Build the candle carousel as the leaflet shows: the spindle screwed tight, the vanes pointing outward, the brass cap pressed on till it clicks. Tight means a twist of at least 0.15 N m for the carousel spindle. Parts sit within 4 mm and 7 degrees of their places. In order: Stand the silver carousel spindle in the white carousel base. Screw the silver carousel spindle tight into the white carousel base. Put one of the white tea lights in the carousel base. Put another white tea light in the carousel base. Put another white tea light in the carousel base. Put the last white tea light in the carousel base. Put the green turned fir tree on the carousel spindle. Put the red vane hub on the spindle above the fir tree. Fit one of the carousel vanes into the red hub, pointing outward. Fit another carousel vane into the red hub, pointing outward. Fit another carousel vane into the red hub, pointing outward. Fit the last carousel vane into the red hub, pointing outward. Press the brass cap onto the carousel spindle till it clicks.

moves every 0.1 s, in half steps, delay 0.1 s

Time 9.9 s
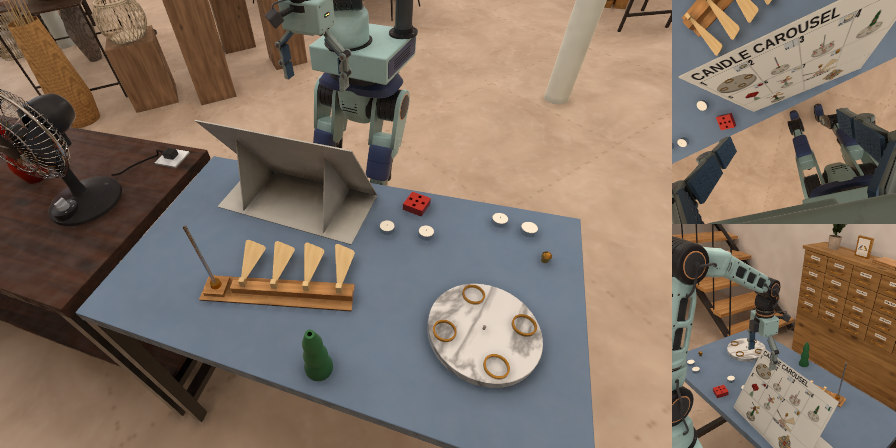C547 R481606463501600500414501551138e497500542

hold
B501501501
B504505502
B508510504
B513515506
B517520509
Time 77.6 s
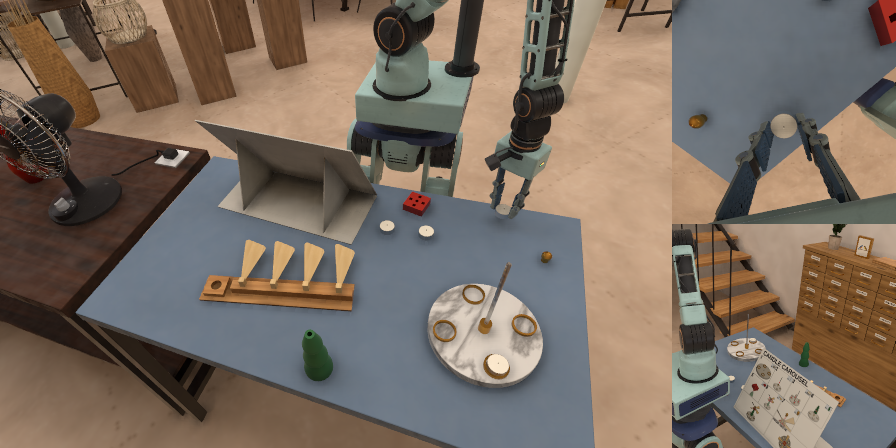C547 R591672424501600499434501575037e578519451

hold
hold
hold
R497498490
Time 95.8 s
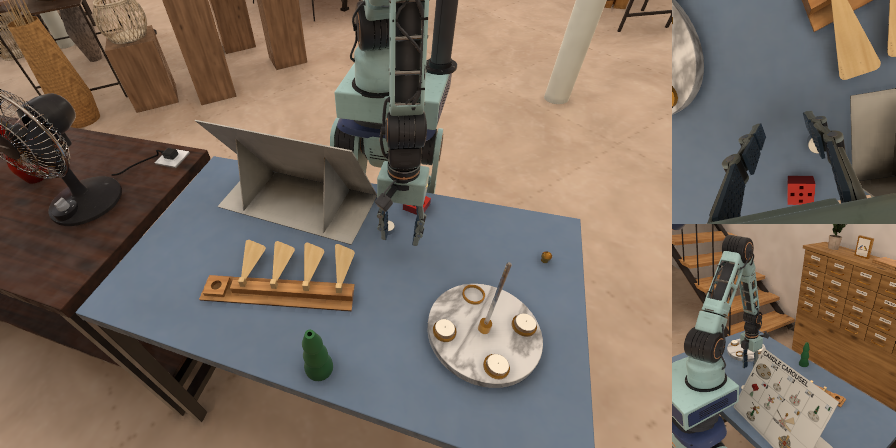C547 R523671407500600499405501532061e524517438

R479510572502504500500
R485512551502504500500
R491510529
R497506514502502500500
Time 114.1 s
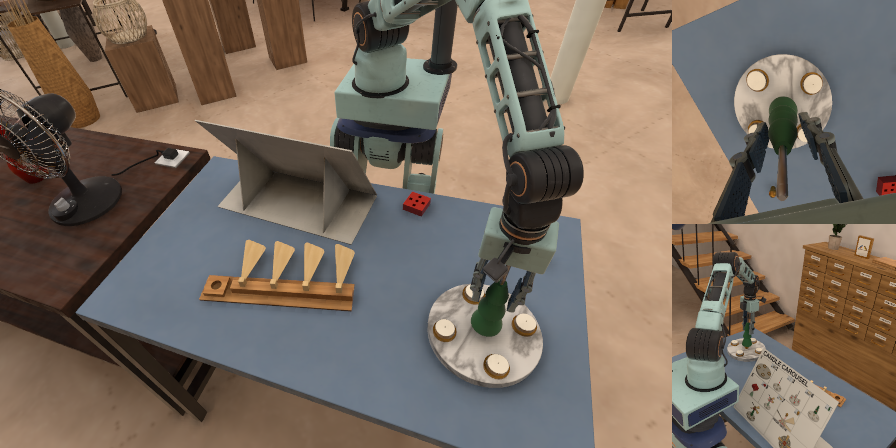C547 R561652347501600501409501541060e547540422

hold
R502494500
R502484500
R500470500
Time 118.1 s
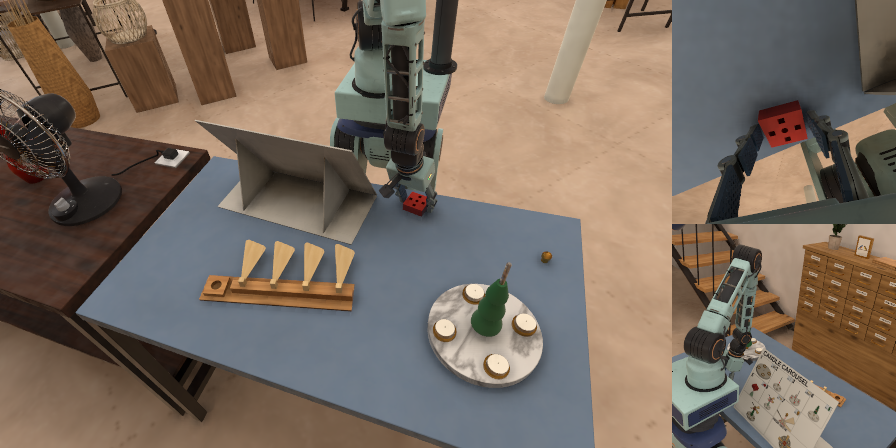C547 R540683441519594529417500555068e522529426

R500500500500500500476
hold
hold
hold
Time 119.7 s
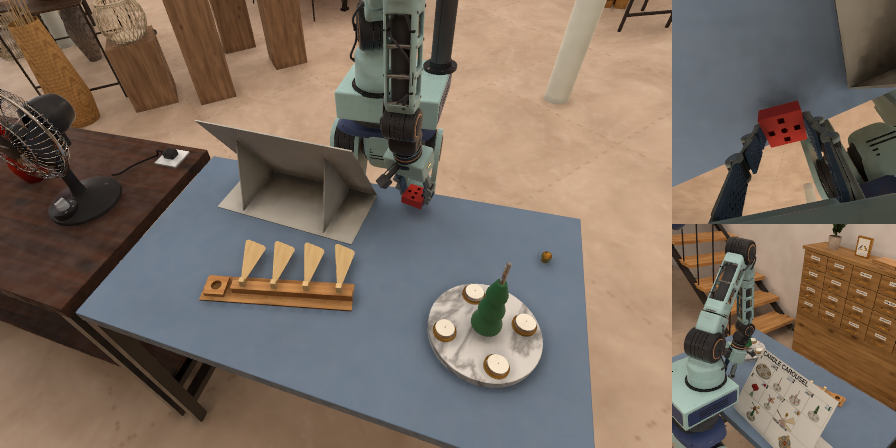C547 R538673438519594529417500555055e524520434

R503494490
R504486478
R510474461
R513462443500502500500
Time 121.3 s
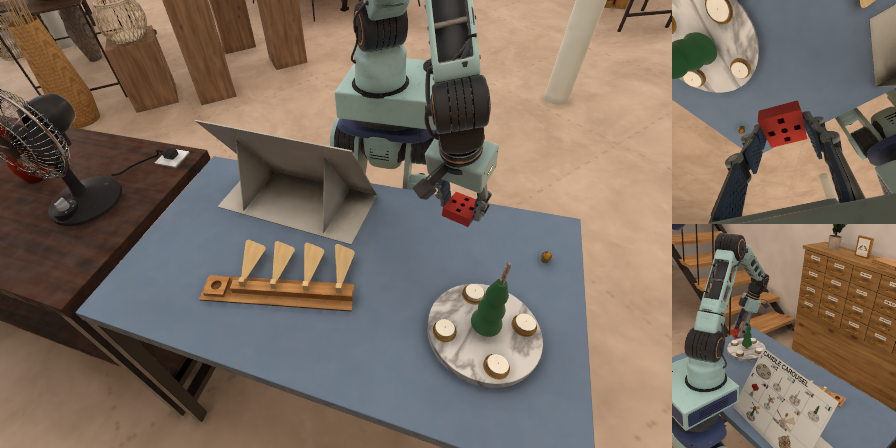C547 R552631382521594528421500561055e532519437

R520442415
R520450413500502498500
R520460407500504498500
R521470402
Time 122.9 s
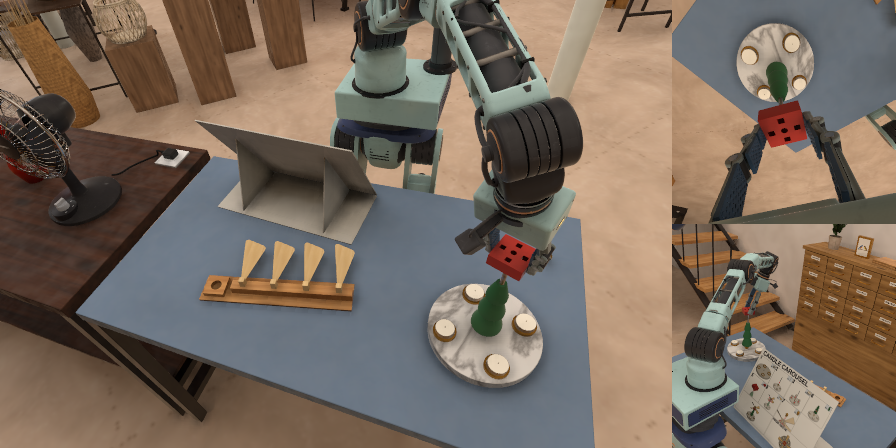C547 R561622346524594525427501569055e534546415

R500516500
R500514500
hold
hold
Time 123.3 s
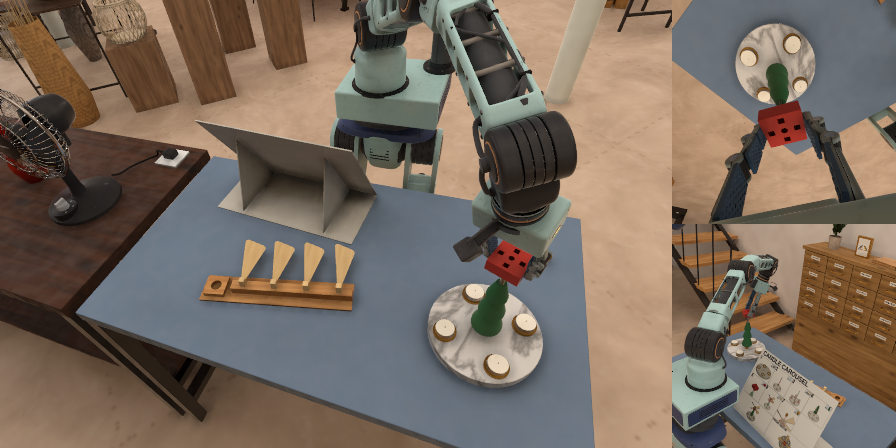C547 R561625346524594525427500569055e534547415

hold
hold
R500512500
R500526500
R500540500
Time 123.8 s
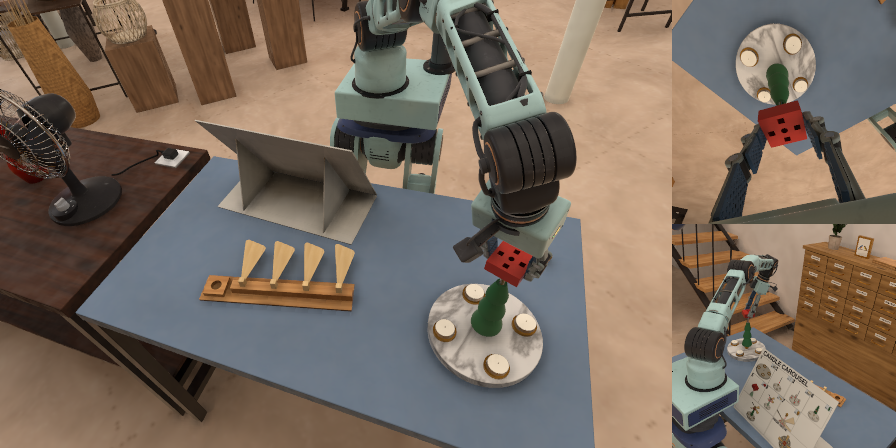C547 R561627346524594525427501569055e534548415

R500546500
R500540500
R500528500498500500500
R500512500
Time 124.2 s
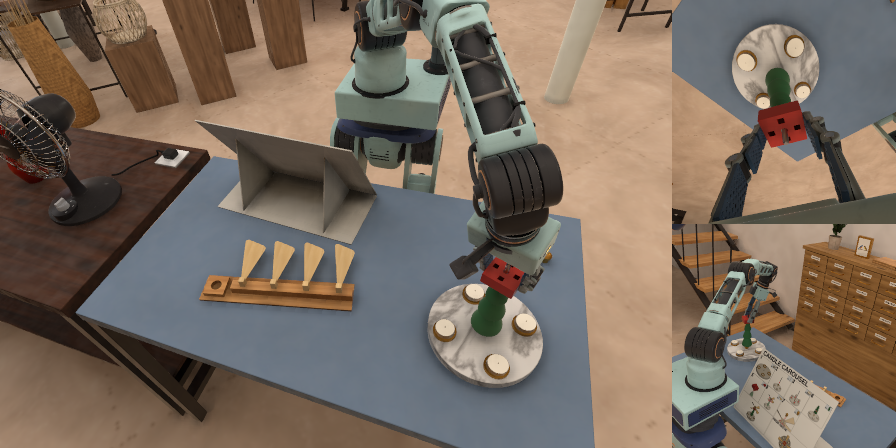C547 R561636346524594525427501568055e534550414

hold
hold
R500500500500500500517
hold
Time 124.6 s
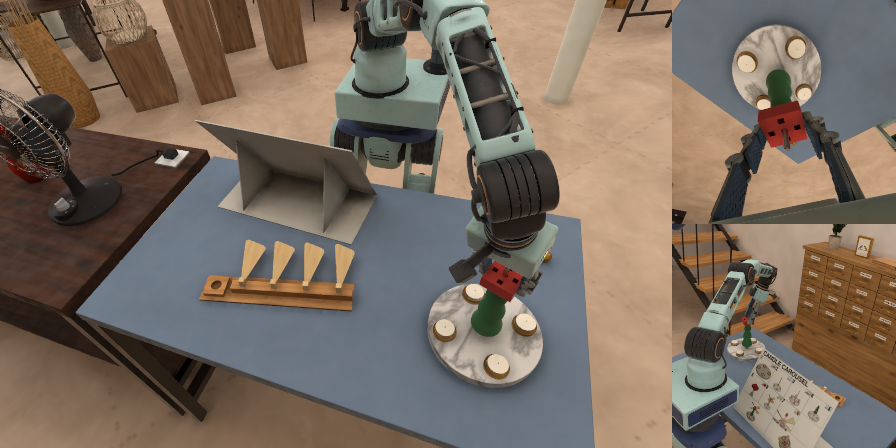C547 R561636346524594525427501568056e535550414

hold
R500500500
hold
hold
R500494500
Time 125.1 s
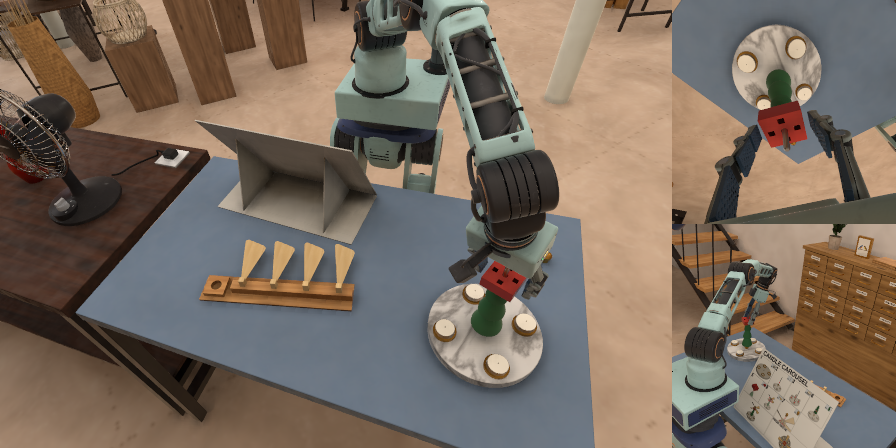C547 R561636346524594525427501568073e535550414

R500482502
R498464502500498502500
R496448500498494504500
R482444500495488506500
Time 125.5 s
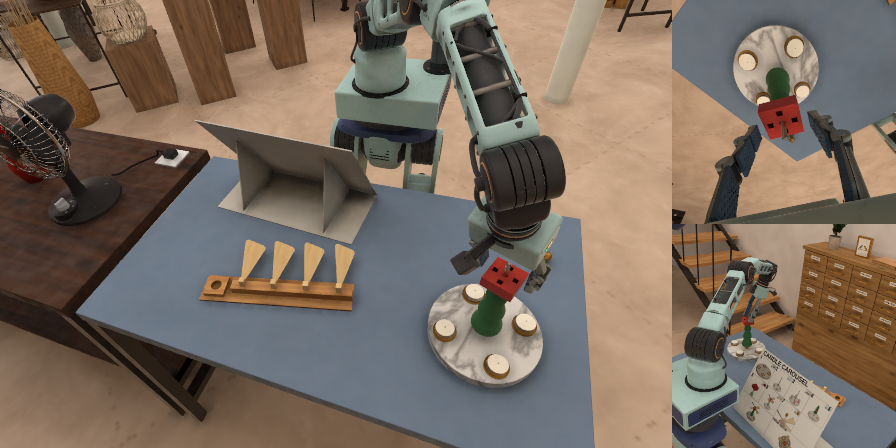C547 R560628346522595524425501566073e535547415

R455448504491484505500
R425466509491482507500e488454523
R401486511491482507500e478458522
R393506510493486505500e468468517
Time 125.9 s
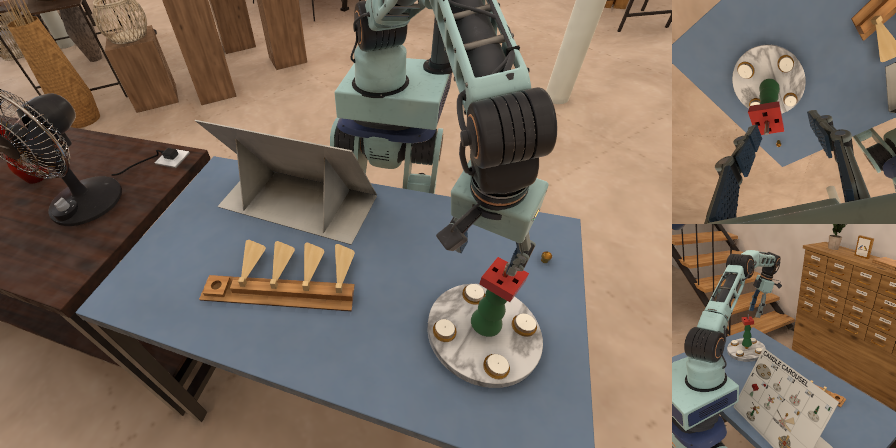C547 R546622348515597520418501557073e532538420

R388518512496488504500
R390524516496490504460
R394530520495490506500
R397534525493490505500
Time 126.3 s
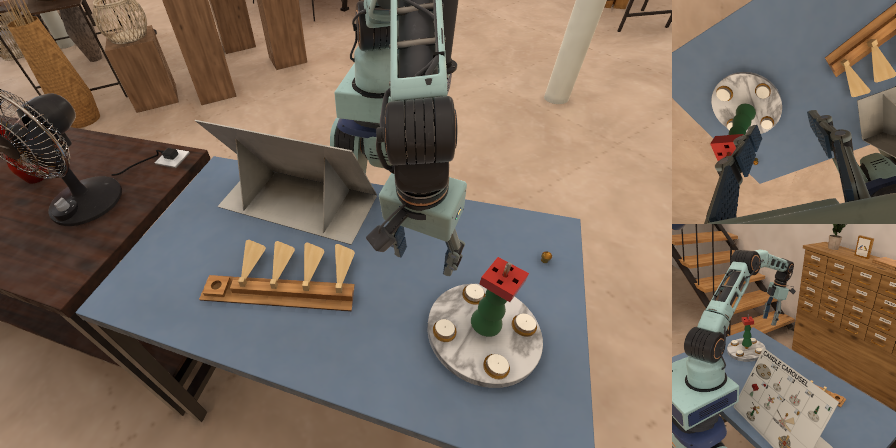C547 R522627351511598518413501550065e523533423

R401540531493488505500
R402540535494488503500
R406542536492486503500
R404544537491486505500
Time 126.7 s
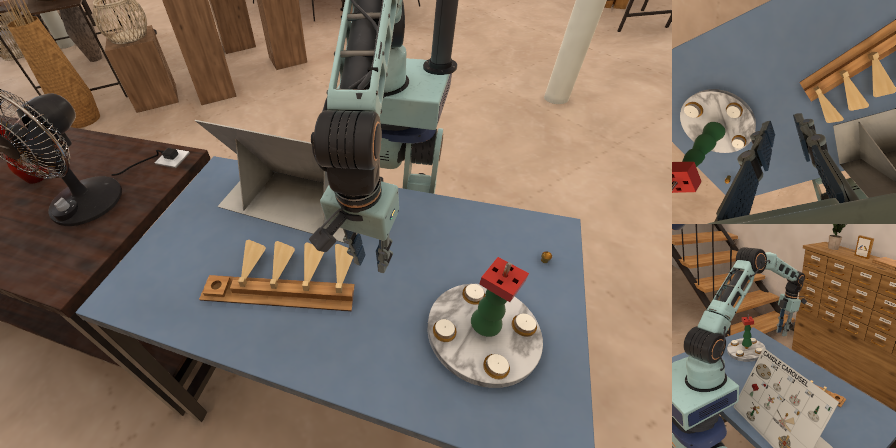C547 R498637359507599512408501540033e515529426

R404544537493488505500
R404544535494488503500
R403548533494488503500
R405546533492488503500
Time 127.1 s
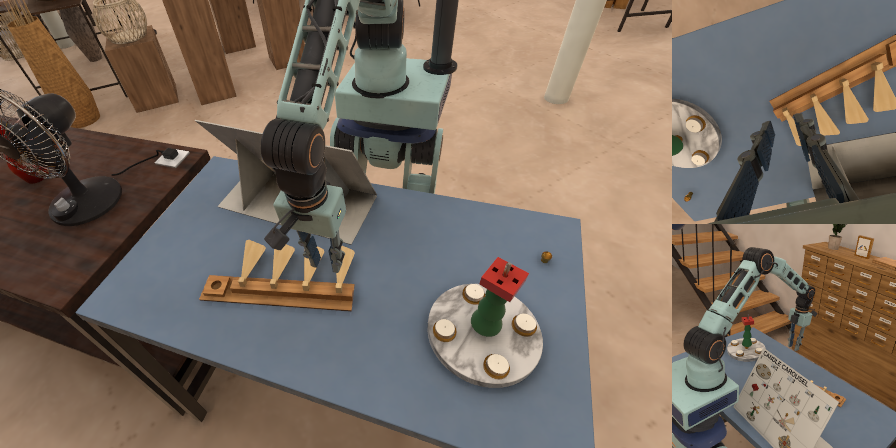C547 R479646366504600508405501533033e506528428

R404542535492488503500
R402542535492488503500
R405544531494488503500
R403548531494488503500
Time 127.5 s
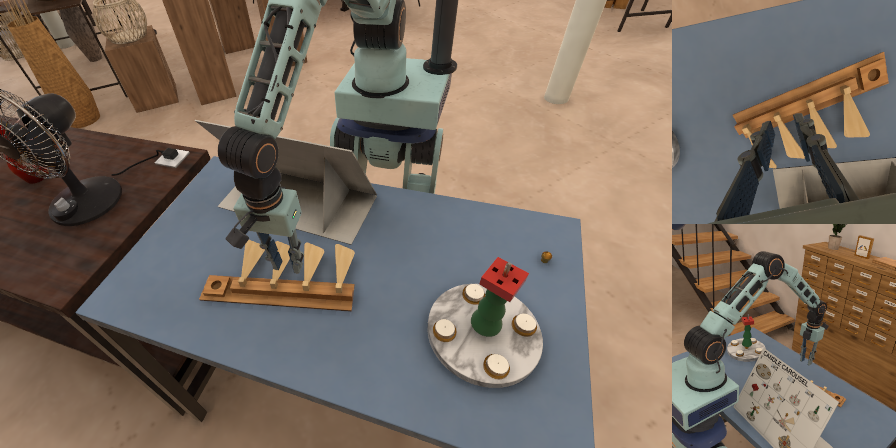C547 R456657374502600503403501522033e494530429

R403544529492488503500
R407542528492490501500
R417540525494490501500
R436534518494492501500e461524505
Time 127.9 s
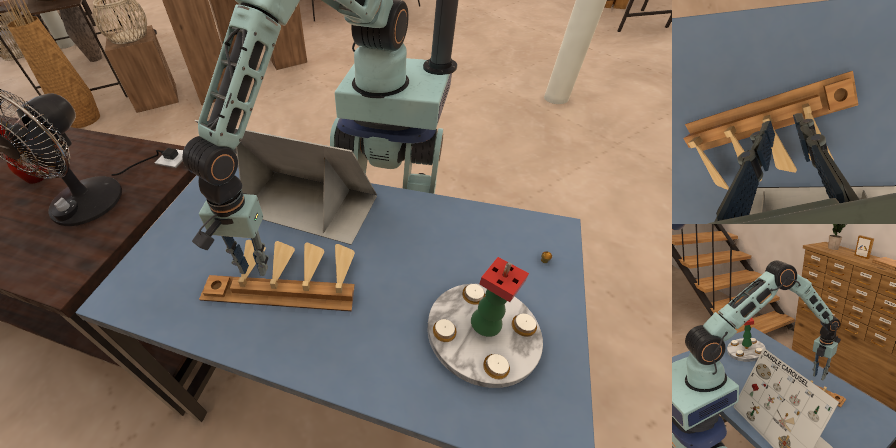C547 R437666380501600498401501514033e481536431

R459522510496494502500e476516502
R478512504
hold
hold
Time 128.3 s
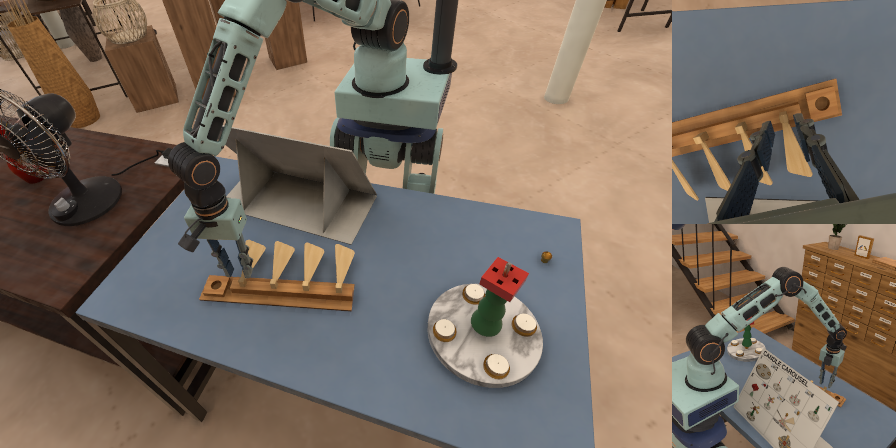C547 R432668381501600496401501513033e477539431

hold
hold
R500508502
R502518502
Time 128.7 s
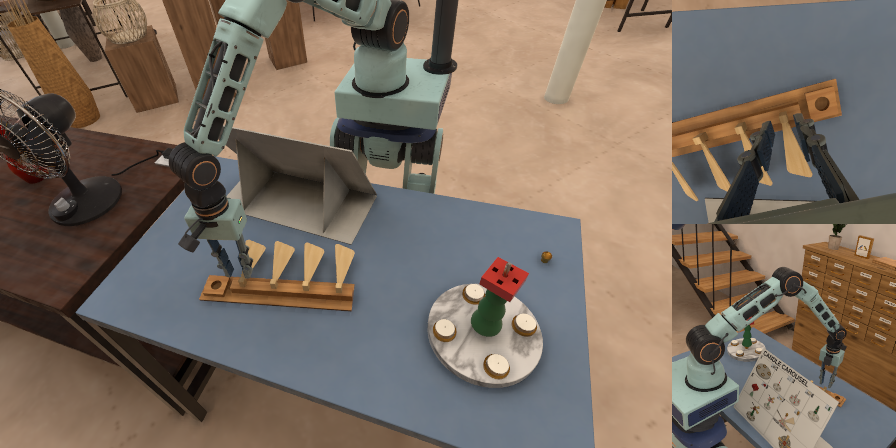C547 R432669381500600496401501513033e477539431

R502528500
R500532498498500502492
R498530498
R498520498
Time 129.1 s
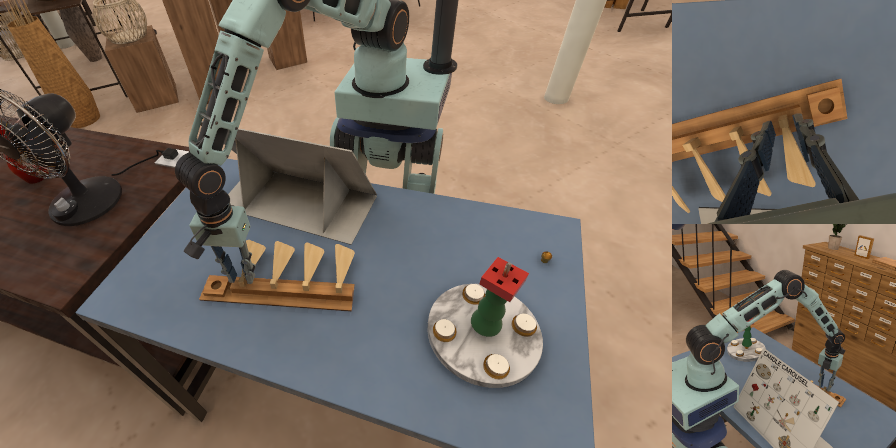C547 R432676381500600496401500513025e475543430

hold
hold
R500500500500500500476
hold
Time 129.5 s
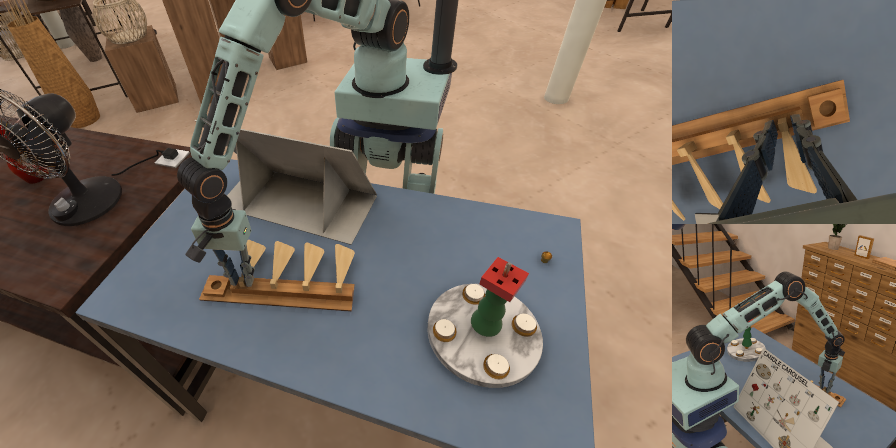C547 R432676380500600495401500513019e475544429

hold
hold
hold
hold
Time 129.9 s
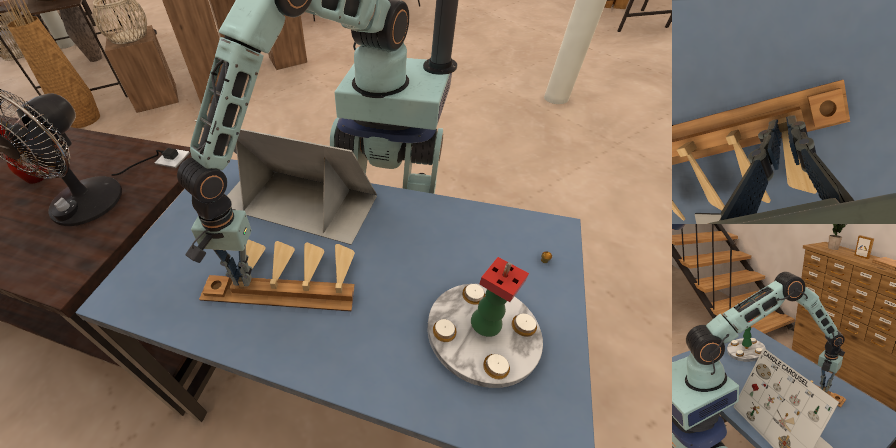C547 R432676380500600496401500513012e475544429

R500498500
R500492500
R500480502
R502466502
R502456504
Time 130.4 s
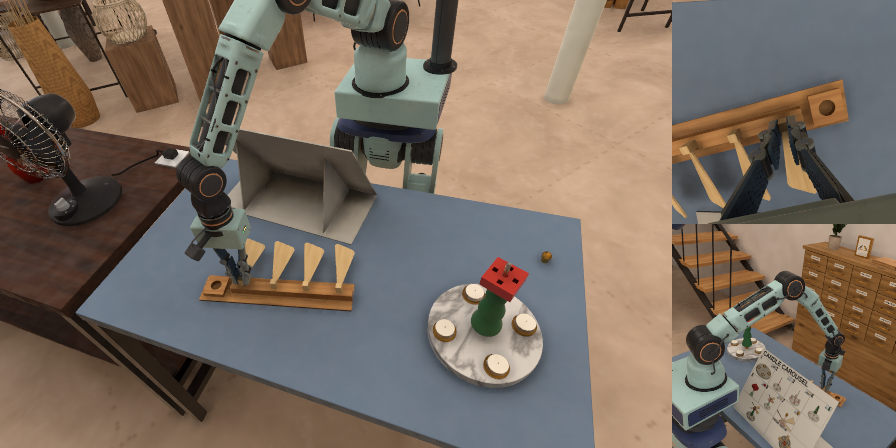C547 R432673381500600495401500513012e476541431

R502462502
R500476500
R500490500
hold
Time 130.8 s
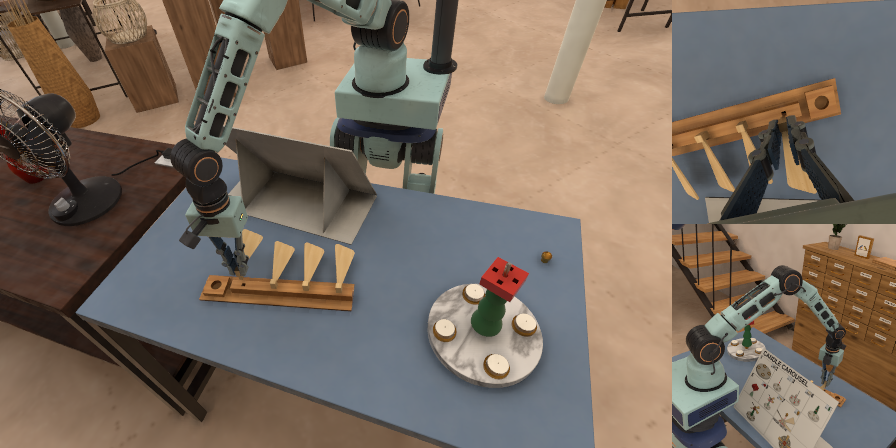C547 R433666381500600496401500513012e478537432

hold
hold
R508496497500498500500
R521490494500494498500
R541482490500488498500
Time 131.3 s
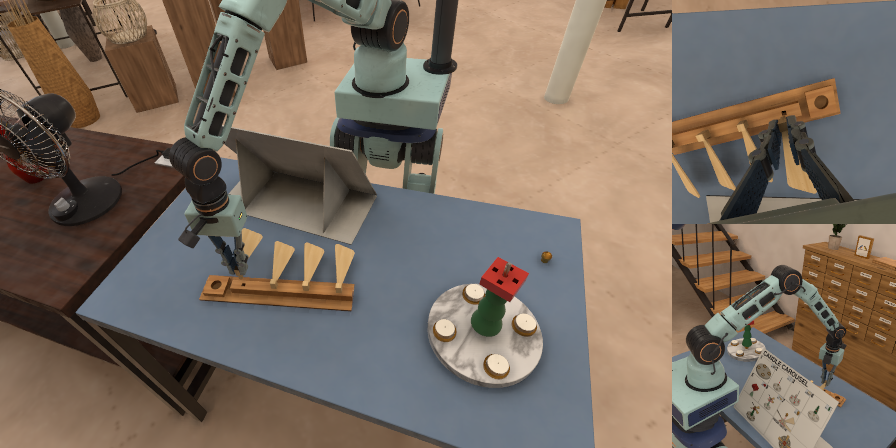C547 R434666381500600495401501511012e478536433

R559476487500484496500
R578468485502480496500
R590460480503478494500
R593460476503478494500
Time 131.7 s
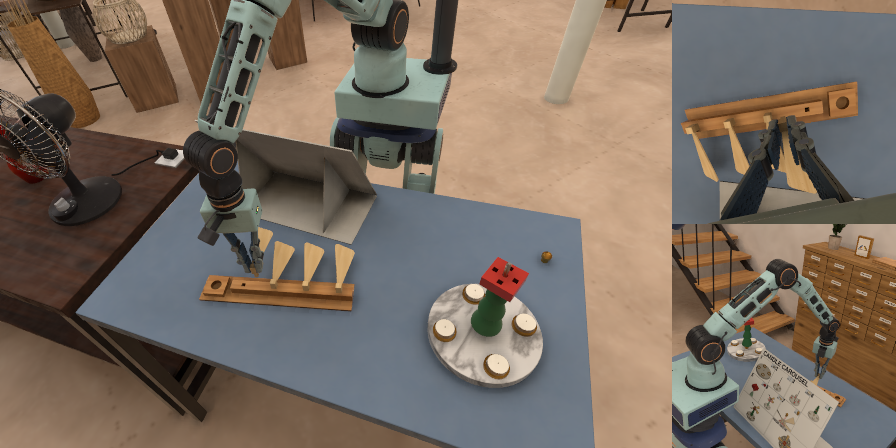C547 R448660378503600496400503498012e486530434

R593462474502480496500
R595462473502482496500
R593462472500484496500
R593464472500484496500
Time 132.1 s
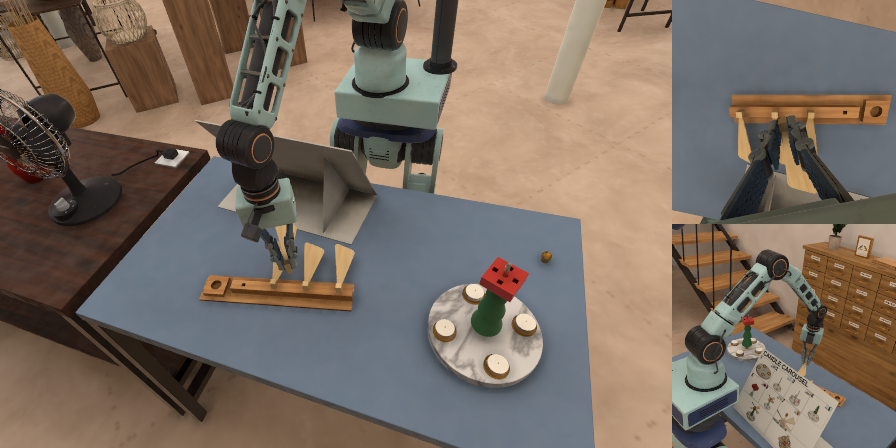C547 R468651372506600498401505484012e495524435

R593468474502484496500
R595468474502484496500
R597468473503482494500
R597468473503480494500
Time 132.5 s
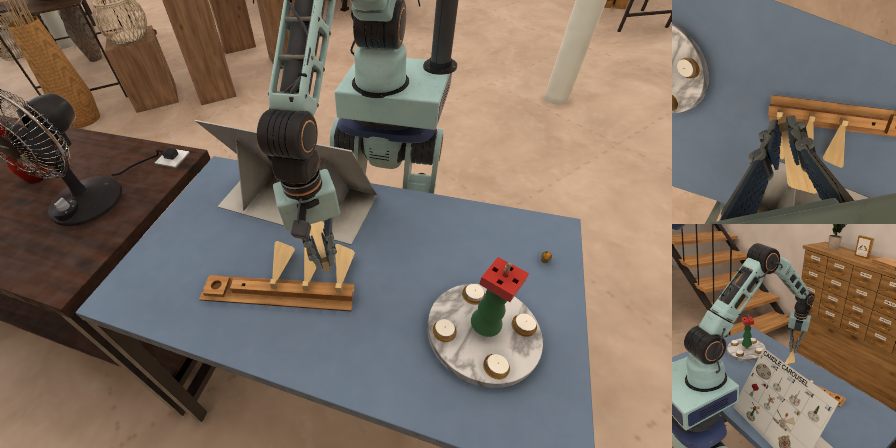C547 R489644366508600500404508472012e503522435

R595468472502482496500
R595466473502482496500
R599462475502482496500
R599466477502482496500
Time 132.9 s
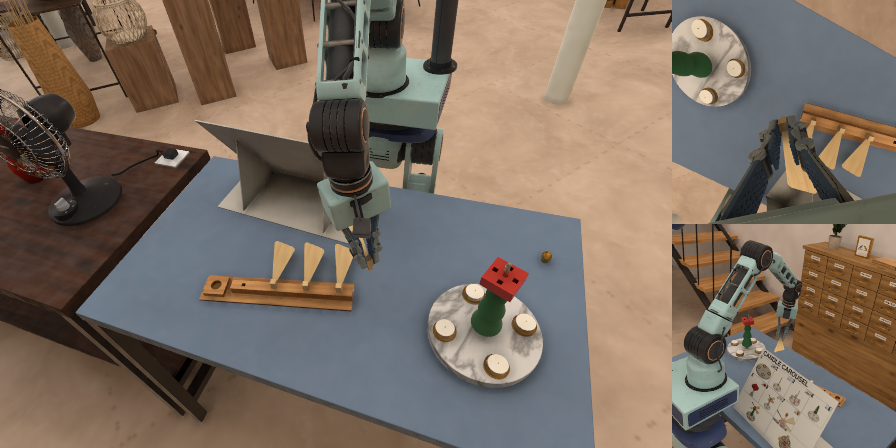C547 R510636361511599503410511459012e510521434

R596468479502482496500
R596470479502482496500
R599470477502482496500e541514486
R597470475502482496500
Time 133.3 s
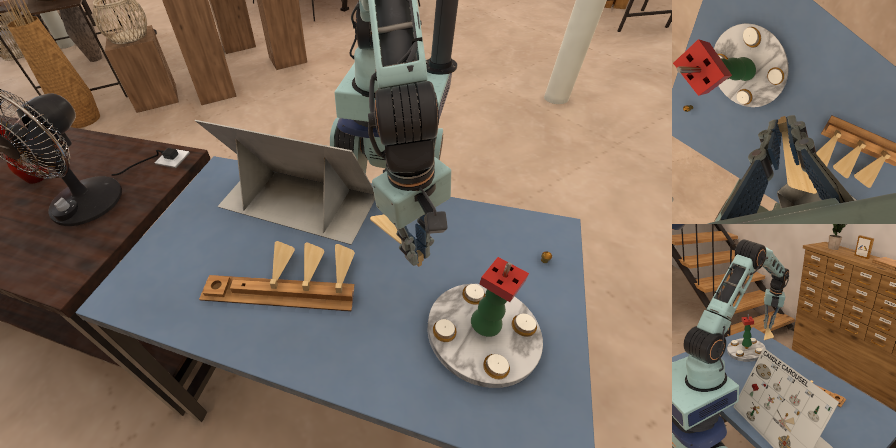C547 R534628355513599507417515446012e518523431

R595472476502482496500
R584476480502484498500
R570482484500486498500
R551490487500488498500
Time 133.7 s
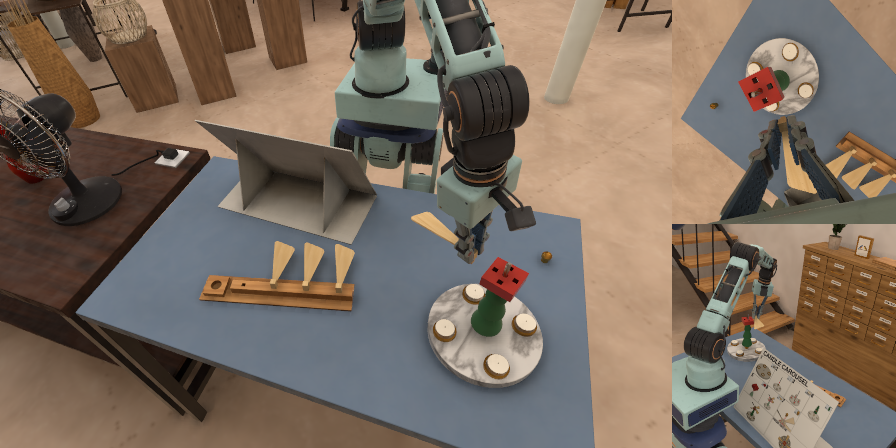C547 R553623351513599511425517436012e526529426

R529496491
R512500495500498498500
hold
hold
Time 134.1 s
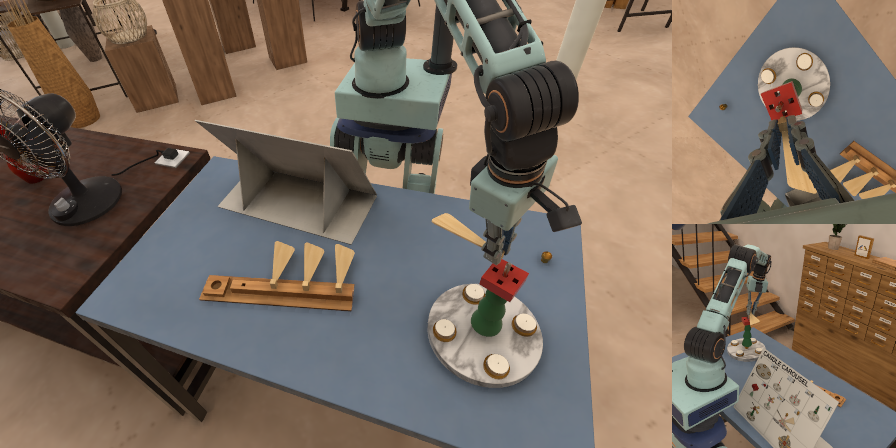C547 R556623350513598511427517434012e527531425

R500508502
R500518502500498498500
R500520502
R500518500
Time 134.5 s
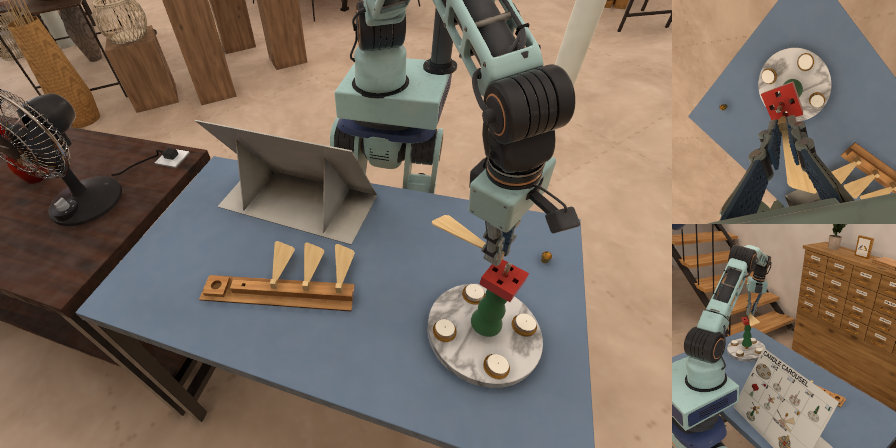C547 R557625350514598511428518433012e527531424

R500514500
R500512500
R502506496498498500500
R503504492498492500500
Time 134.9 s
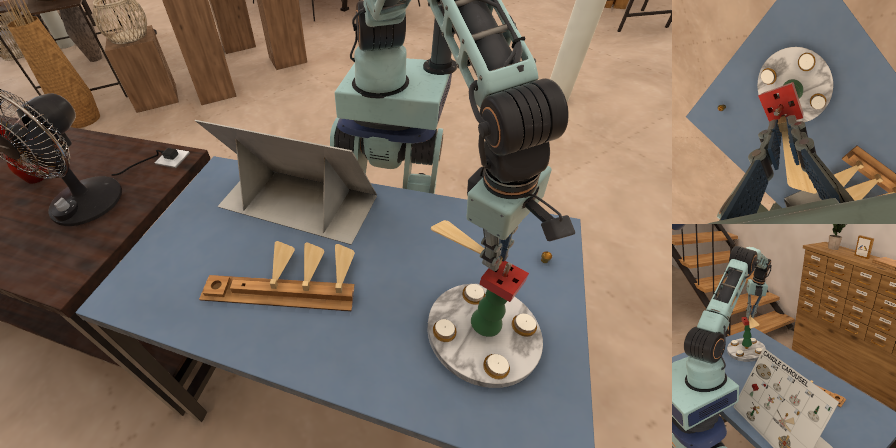C547 R557627350514598511428518433012e527532424

R501502490500470502500
R499502492498454504500
R500504498489472509500
R505504507479502514500
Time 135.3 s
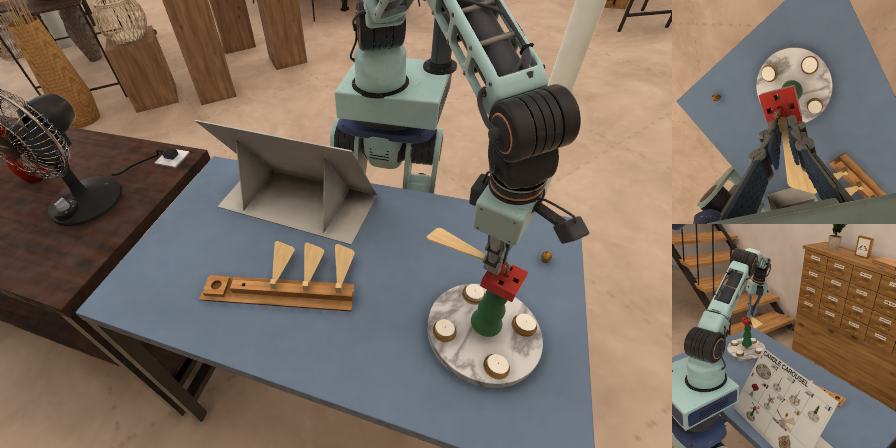C547 R556628348509599512444516418012e528533423

R507504511479522514500
R507504509487526509500
R504504504495518506500
hold
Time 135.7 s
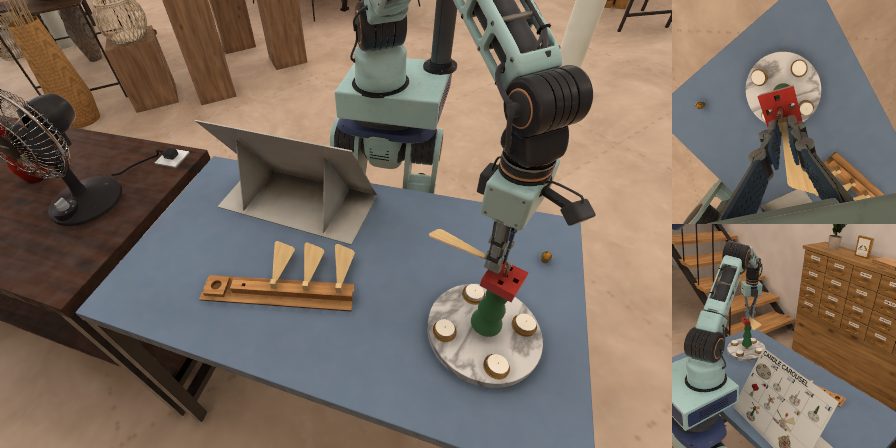C547 R558629350501600499432500427012e533526429

hold
hold
R500504500
R500508500502500500500
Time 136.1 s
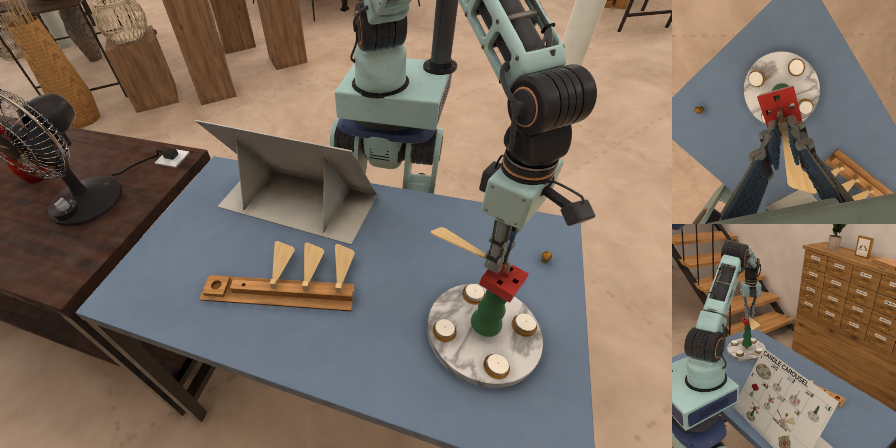C547 R558629350501600499432500427012e533527429

R500510500
R500508500502500500514
R500506500500500500510
R500502500500500500500
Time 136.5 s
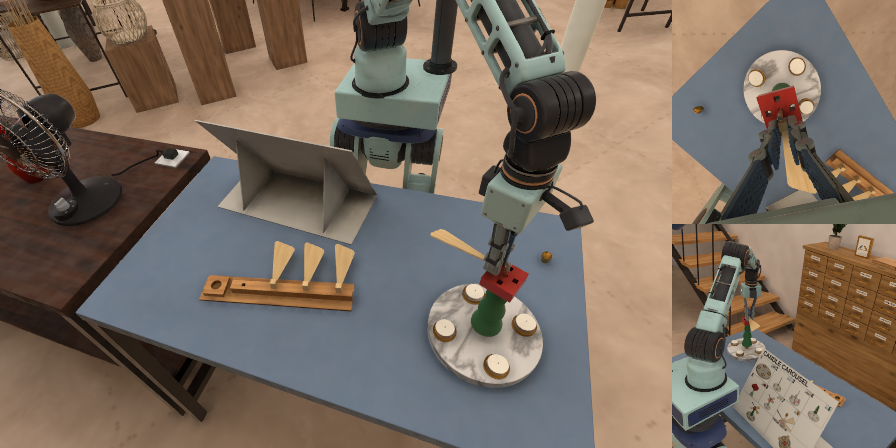C547 R558631350501600501432501427019e533528428

hold
R500498500
R500488500
R500474500
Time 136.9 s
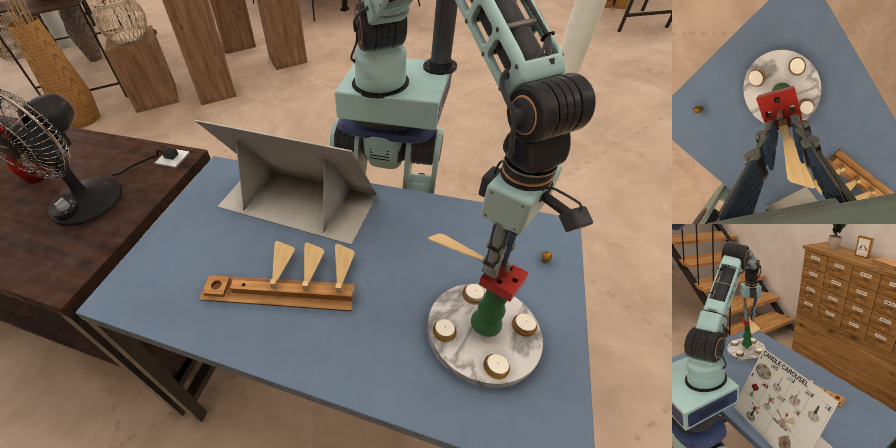C547 R558631350501600501432501427022e533527428

R498462502
R494458501500504500500
R480468502500510500500
R462484503500518500500
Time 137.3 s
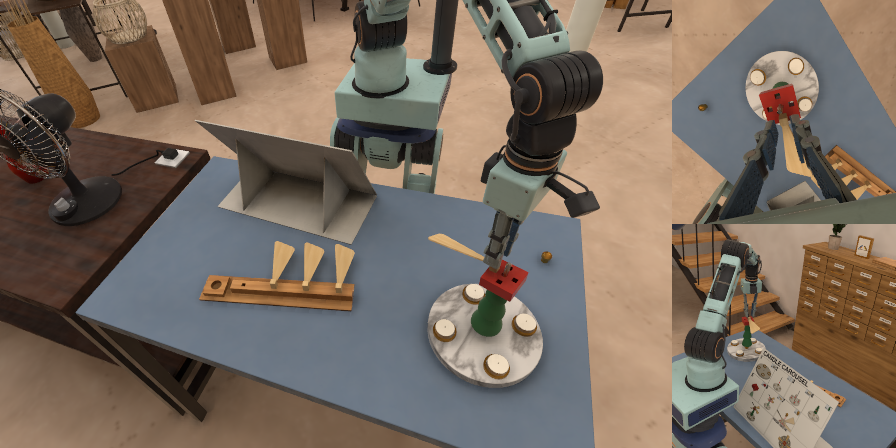C547 R556622351501600500429501429022e532524431

R435498506500524500500
R415504508500530500500
R403508511498532498500
R394512512498532498500
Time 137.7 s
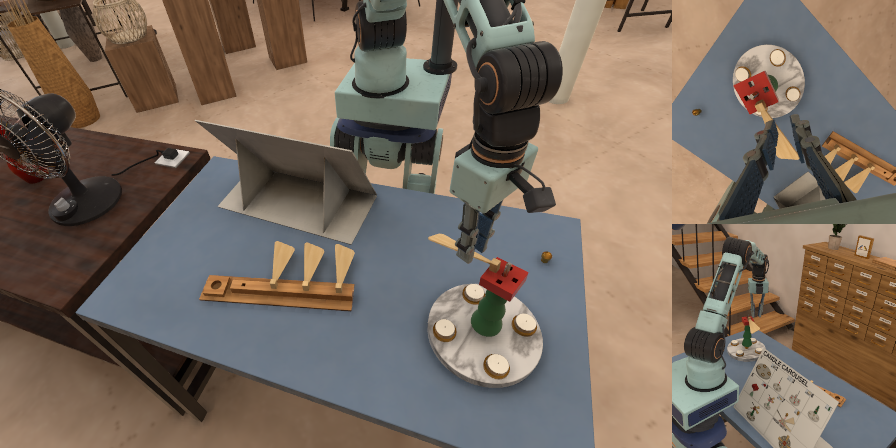C547 R542623352501600500418501443022e525521434

R396520517500530500500
R402528519500528500510
R405540524500524500500
R409548530500518500500
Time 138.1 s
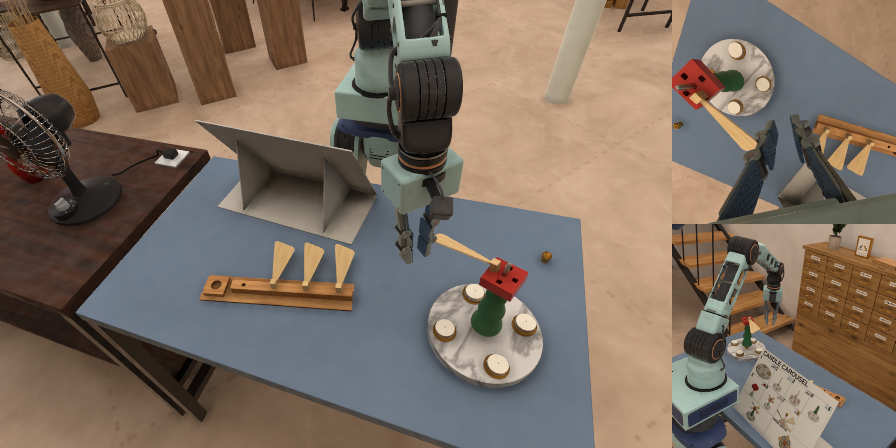C547 R517629356502600499407501465033e518519436

R411554534500516502500
R413556534498514502500
R411558534498514500500
R409556534500516500500
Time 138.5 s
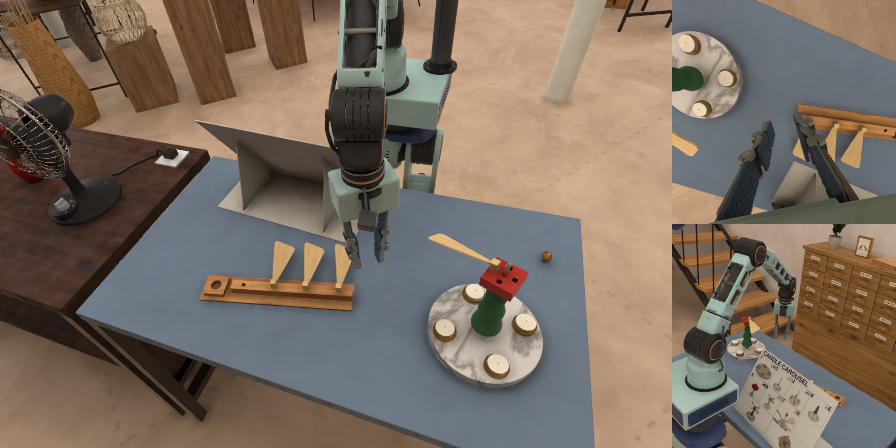C547 R500640363501600498403501474032e510520436

R407554534500518500500
R407552534500518502500
R409550534500518502500
R407550532498520500500
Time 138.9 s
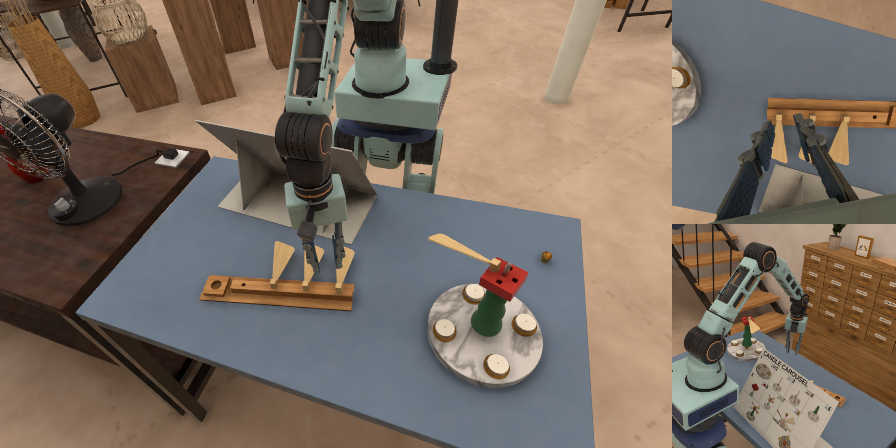C547 R480651370501600498401501487032e500523434

R409548530498522500500
R411546528498522502500
R422544523500520502500e465530487
R432542518500518500500e469530487
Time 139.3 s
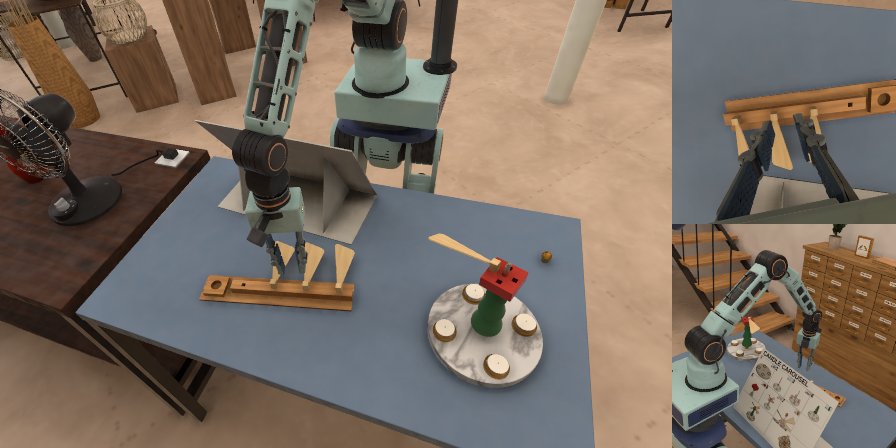C547 R460662376501600496400501503032e490530432

R453532512500514500500
R475520506498508502500
R490510503
hold
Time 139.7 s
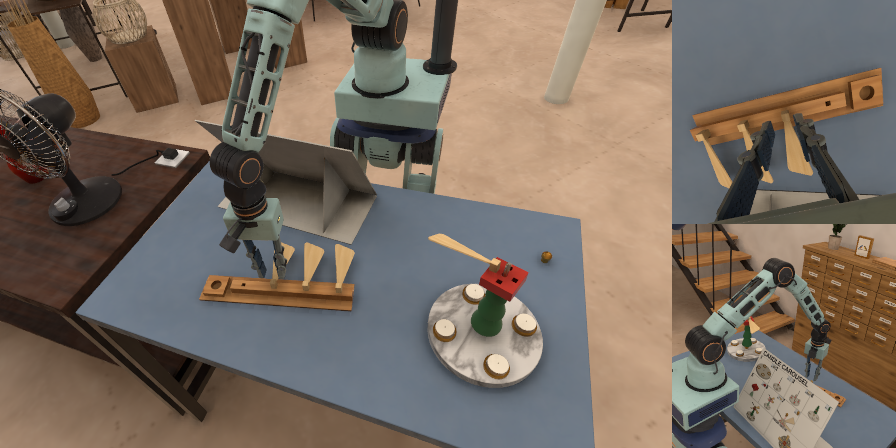C547 R451668379500600496401501512032e486533430

hold
hold
R502506498500502500500
R500516498
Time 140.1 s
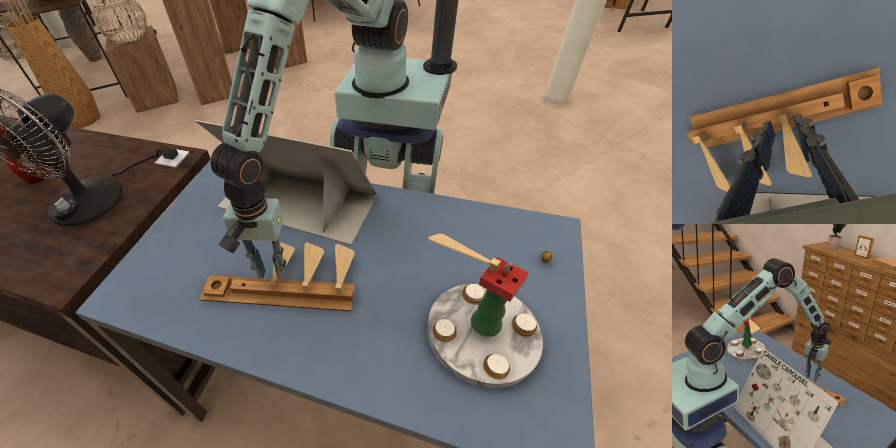C547 R451669379500600496401501512032e486534430

R500528498
R500534498502502500492
R500530500
R502522500500500500500
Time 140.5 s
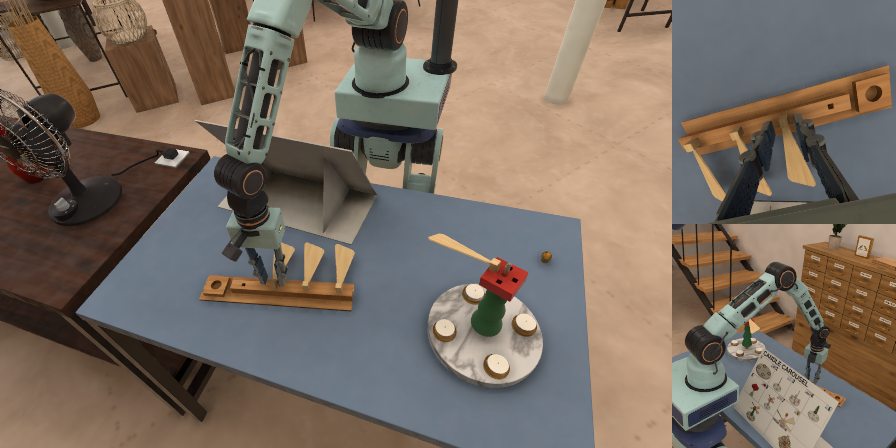C547 R451675378500600497401500513024e485538427

hold
hold
R500500500
R500500500500500500476
hold
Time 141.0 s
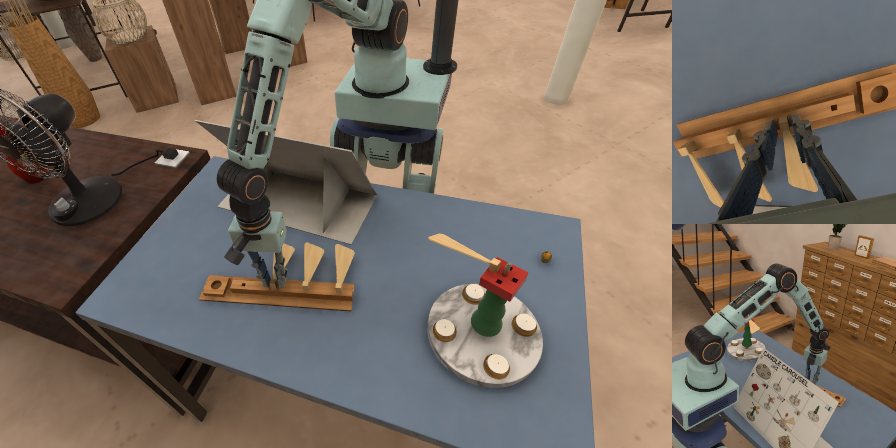C547 R451676378500600496401501513022e485539427

hold
hold
hold
hold
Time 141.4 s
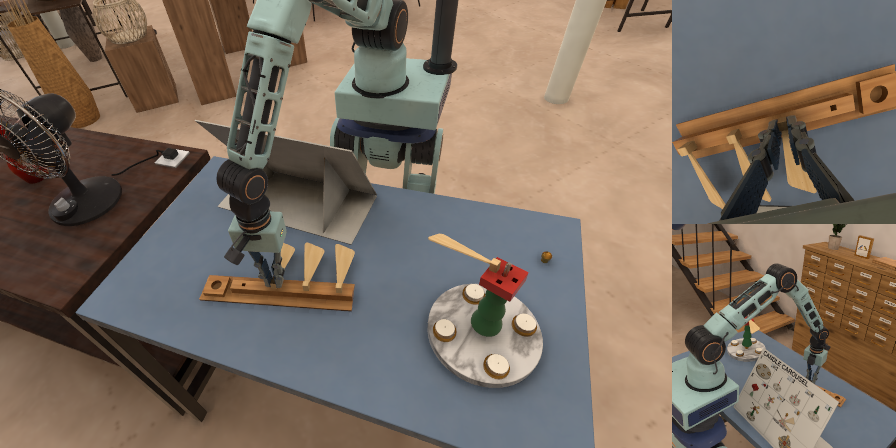C547 R451676378500600496401501513012e485539427

hold
R500492500
R500482500
R500464500
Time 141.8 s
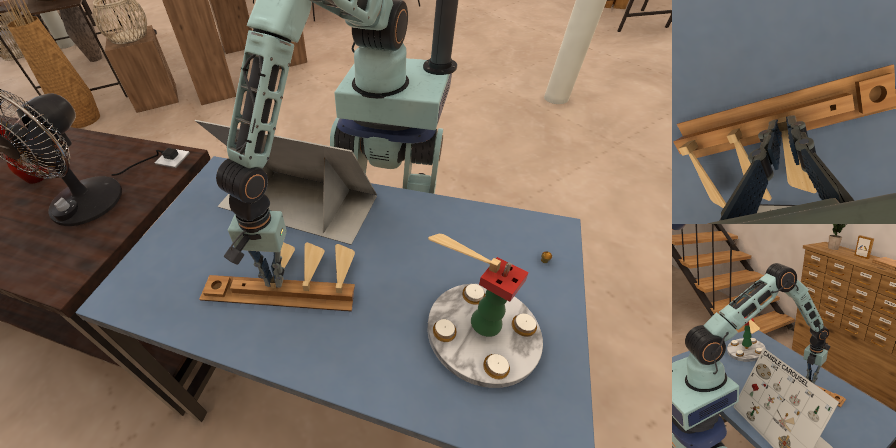C547 R451675378500600496401501513012e485537428

R502454500
R502460502
R500474502
hold
